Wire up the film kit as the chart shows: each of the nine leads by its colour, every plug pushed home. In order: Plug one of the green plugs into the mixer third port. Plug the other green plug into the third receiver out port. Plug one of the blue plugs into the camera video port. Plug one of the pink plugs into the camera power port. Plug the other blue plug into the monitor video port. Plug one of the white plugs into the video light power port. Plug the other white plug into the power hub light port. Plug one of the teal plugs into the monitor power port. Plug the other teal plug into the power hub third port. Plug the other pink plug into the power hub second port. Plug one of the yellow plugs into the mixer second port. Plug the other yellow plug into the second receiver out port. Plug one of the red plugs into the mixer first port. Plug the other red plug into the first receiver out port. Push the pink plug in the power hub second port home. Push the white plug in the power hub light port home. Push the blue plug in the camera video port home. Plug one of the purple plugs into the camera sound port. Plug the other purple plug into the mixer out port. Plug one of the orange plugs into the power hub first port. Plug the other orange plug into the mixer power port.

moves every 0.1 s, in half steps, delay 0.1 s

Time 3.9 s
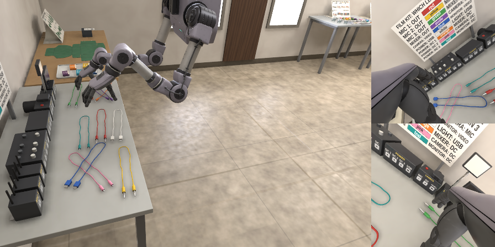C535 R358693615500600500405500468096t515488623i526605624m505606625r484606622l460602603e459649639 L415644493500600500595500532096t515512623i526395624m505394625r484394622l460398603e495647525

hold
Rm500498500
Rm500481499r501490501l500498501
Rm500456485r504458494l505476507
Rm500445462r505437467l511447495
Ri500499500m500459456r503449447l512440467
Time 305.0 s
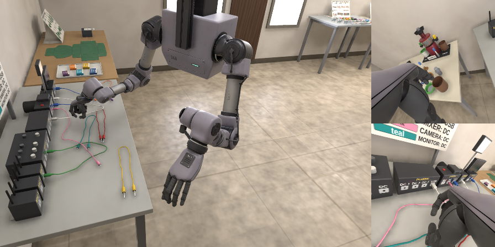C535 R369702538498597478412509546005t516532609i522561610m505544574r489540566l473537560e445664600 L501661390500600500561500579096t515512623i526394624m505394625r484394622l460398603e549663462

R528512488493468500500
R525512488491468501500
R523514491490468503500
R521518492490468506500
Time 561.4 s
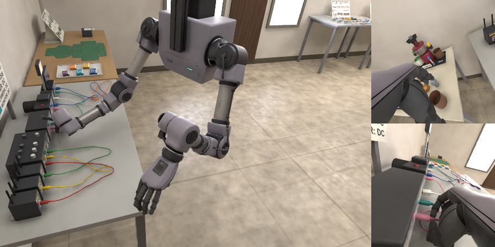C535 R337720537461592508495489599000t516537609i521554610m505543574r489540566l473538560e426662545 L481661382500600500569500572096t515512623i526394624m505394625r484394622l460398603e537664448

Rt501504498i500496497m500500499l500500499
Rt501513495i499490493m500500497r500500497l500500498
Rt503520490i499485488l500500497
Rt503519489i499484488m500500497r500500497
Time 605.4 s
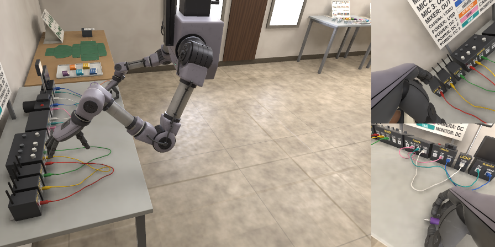C535 R388726631518594470408506462011t515528608i522564610m505544574r489540566l473538559e476650649 L401661432500600500598500522096t515512623i526394624m505394625r484394622l460398603e484664455

hold
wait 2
Rt500504500i499496500
Rt500505500i499495500
Ri499495500
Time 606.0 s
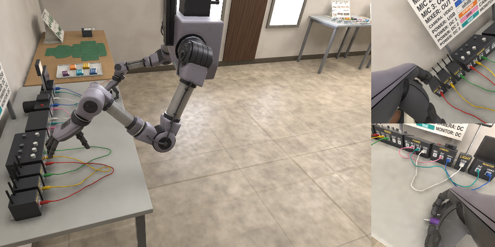C535 R388726631518594470408506462006t515531609i522561610m505544574r489540566l473538559e476650649 L401661432500600500598500522096t515512623i526394624m505394625r484394622l460398603e484664455

Rt500503500i499495500
Ri499495500
Rt500502500i499495500
Rt500501500i500499500
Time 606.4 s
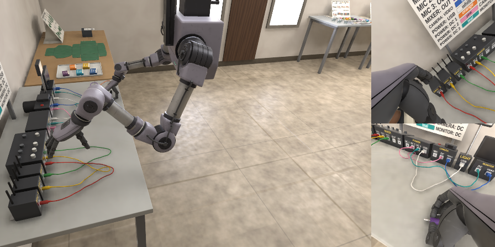C535 R388726631518594470408506462001t515533609i522556610m505544574r489540566l473538559e476650649 L401661432500600500598500522096t515512623i526394624m505394625r484394622l460398603e484664455

Rt501501498i500498498m500500499r500500499
R502502499t501503498i500497498m500500497r500500497l500500498
Rt501504498i500496498
R500502500m500500497r500500497l500500497
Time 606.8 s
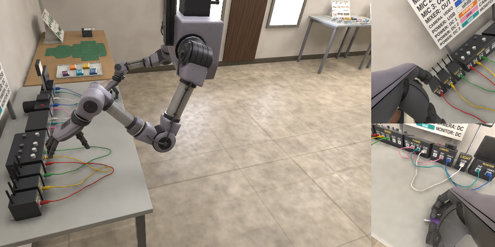C535 R389726631518594470408506462001t515534608i522555609m505544572r489540564l473538558e476650649 L401661432500600500598500522096t515512623i526394624m505394625r484394622l460398603e484664455

R500504500m500500497r500500497
Rm500500497l500500498
Rm500500497r500500497l500500498
Ri500496499m500500497l500500498
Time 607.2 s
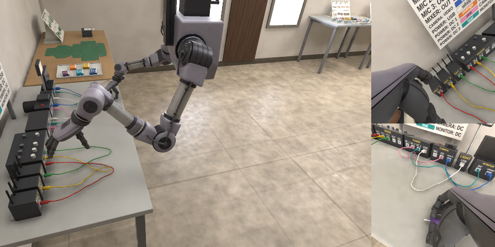C535 R388727631518594470408506462001t516534608i522555609m505544568r489540561l473538555e476650649 L401661432500600500598500522096t515512623i526394624m505394625r484394622l460398603e484664455

Rm500500497r500501498l500501498
Rr500501498
hold
Rm500501499r500501499l500501499
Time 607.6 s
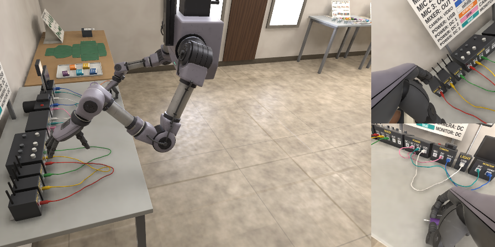C535 R388727631518594470408506462001t515533608i522554610m505544565r488541558l473539553e476650649 L401661432500600500598500522096t515512623i526394624m505394625r484394622l460398603e484664455

hold
hold
R502500496
R505500492
R508500490
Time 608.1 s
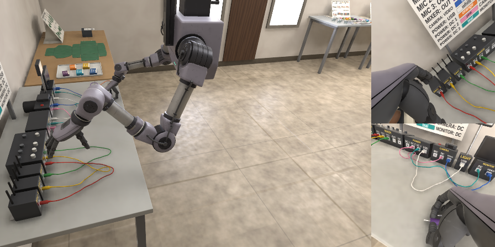C535 R389726631518594471408506462001t515533608i522555610m505545565r488542558l472539552e477650649 L401661432500600500598500522096t515512623i526394624m505394625r484394622l460398603e484664455

R510500489
R508500490
R507502491
R505502492
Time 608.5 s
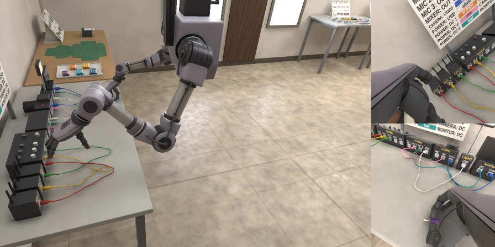C535 R390726629518594471408506463001t515533608i522555610m505545565r488542558l472539552e479650649 L401661432500600500598500522096t515512623i526394624m505394625r484394622l460398603e484664455

hold
hold
hold
R500500500t500502499i500498499
R500498500t499500500i500499500
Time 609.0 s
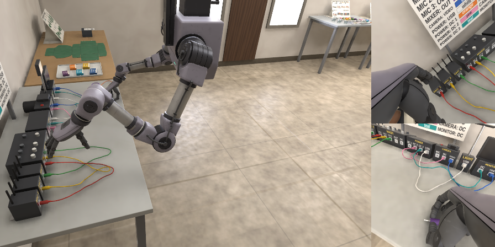C535 R391726628518594470408506462001t515533608i522554610m505545565r488542558l472539552e479650649 L401661432500600500598500522096t515512623i526394624m505394625r484394622l460398603e484664455

R498498501t500499500i500501500
R496500505
R493500509t501499500i500502500
R493500509t500498500i500502500
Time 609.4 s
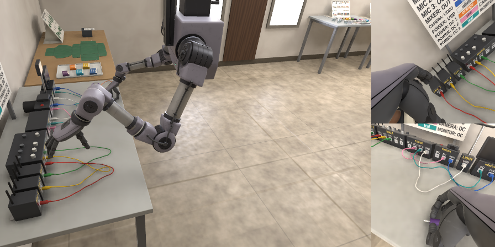C535 R390726629518594470408506462003t515532608i522556610m505545565r488542558l472539552e478650649 L401661432500600500598500522096t515512623i526394624m505394625r484394622l460398603e484664455

R492500510t500495500i500506500
R493500509t500496500i501506500m500499505r500499504l500499503
R497500506t500499500m500500506r500499505l500499505
Rt500502500m500500506r500498506
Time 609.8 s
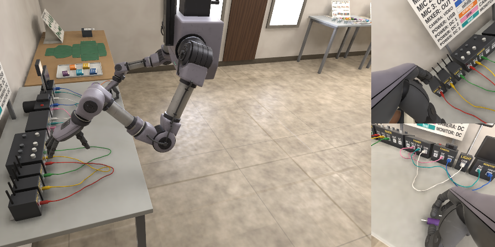C535 R389726631518594470408506462009t515528608i522562610m505544567r488541560l473539554e477650649 L401661432500600500598500522096t515512623i526394624m505394625r484394622l460398603e484664455

R498500501m500500505r500499504l500499504
Rr500499503
Rr500500502
Rl500500501
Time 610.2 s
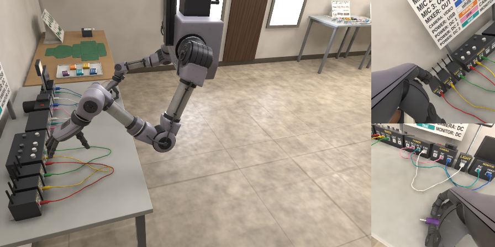C535 R388726631518594470408506462008t515530608i522563610m505544573r489540565l473538559e476650649 L401661432500600500598500522096t515512623i526394624m505394625r484394622l460398603e484664455

Rm500500501
hold
hold
Rt500501500i500498499
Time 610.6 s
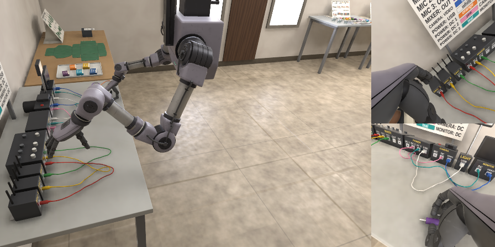C535 R389726631518594470408506462008t515530608i522563610m505544574r489540566l473538559e476650649 L401661432500600500598500522096t515512623i526394624m505394625r484394622l460398603e484664455

Rt500504500i499495499
R499502503t500505500
Ri499495500
Rt500503500i499496500
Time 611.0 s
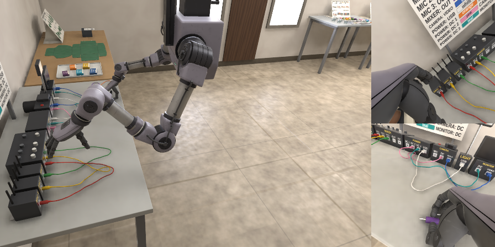C535 R388726631518594470408506462001t515534609i522558609m505544574r489540566l473538559e476650649 L401661432500600500598500522096t515512623i526394624m505394625r484394622l460398603e484664455

Rt500498500i500499500
R500502500t501501498i500499498m500500498r500500499l500500499
Rt501503498i500498498m500500497r500500497l500500497
Rt501505498i500497499m500500497
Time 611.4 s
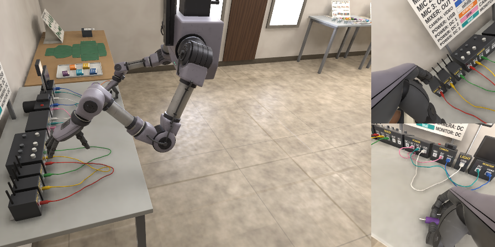C535 R388727632518594470408506462001t516534608i522556609m505544573r489540565l473538558e476650649 L401661432500600500598500522096t515512623i526394624m505394625r484394622l460398603e484664455

Rm500500497r500500497
Rm500500497r500500497l500500498
Ri500496499m500500497l500500498
R500502500m500500497r500500497l500500498
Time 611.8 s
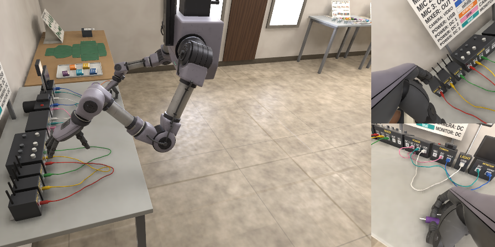C535 R388727632518594470408506462000t516535608i522556609m505544569r489540561l473538556e476650649 L401661432500600500598500522096t515512623i526394624m505394625r484394622l460398603e484664455

Rm500500497l500501498
hold
R500500500i500496498m500500498r500501499l500501498
R500496500t501509496i499492495m500500499r500502499l500501499
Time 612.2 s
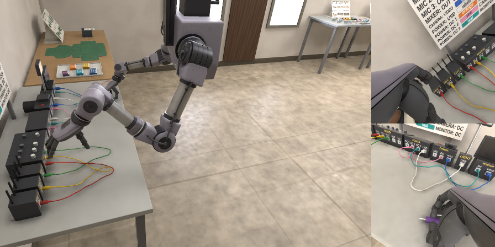C535 R388727632518594470408506462000t515535608i522556609m505544566r489540559l473539553e476650649 L401661432500600500598500522096t515512623i526394624m505394625r484394622l460398603e484664455

R502490499t502516493i499486491
R500486500t503518490i499484488m500501499r500501499l500501499
R498484501t503518491i499483489m500501498r500501498
R497480502t502513494i499487492m500501498l500501498
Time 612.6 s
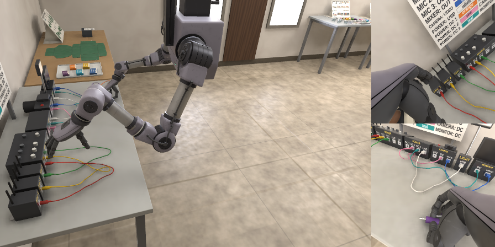C535 R388724632518594471408506462000t515535608i522556609m505545565r488542558l472540552e477649650 L401661432500600500598500522096t515512623i526394624m505394625r484394622l460398603e484664455

R499480503t501508496i499491495m500500498r500501498
R501486502
hold
Rt502509496
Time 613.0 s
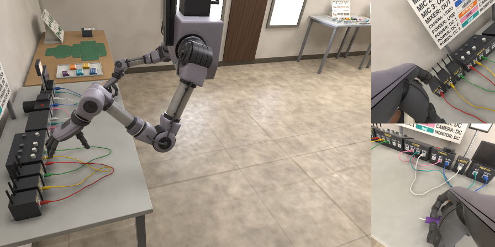C535 R388721632518594471408506462000t514535608i522556610m505545563r488543555l472540550e477646653 L401661432500600500598500522096t515512623i526394624m505394625r484394622l460398603e484664455

hold
hold
R498496501500502500500
R498488501500506500500
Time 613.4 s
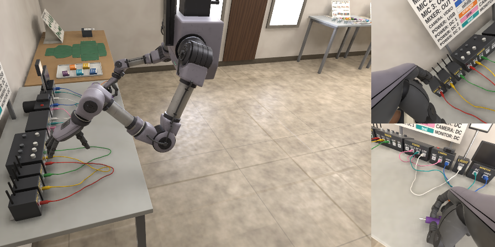C535 R388721632518594470407506463000t515535608i522556610m505545562r488543555l472540550e477646653 L401661432500600500598500522096t515512623i526394624m505394625r484394622l460398603e484664455

R497478502503512501500
R495468503503518501500
R495464503501522502500
R495464503498524501500t502510496i499490494
